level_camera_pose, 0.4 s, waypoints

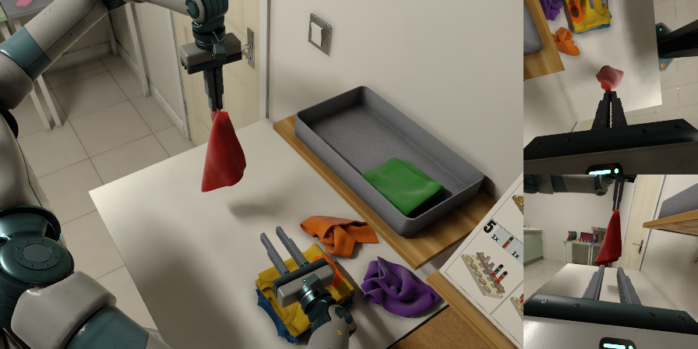R 27 890 641, -46 3 89, 89 0 46, 30. L -111 693 891, 0 100 0, -89 0 -46, 5. Base. Camera 1115, 0 73 69, 100 0 0
R507723410454503589589500546030 L472673473500600500411500454005 B500500500

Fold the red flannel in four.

R507722410454503589589500546030 L472673473500600500411500455007 B448530501
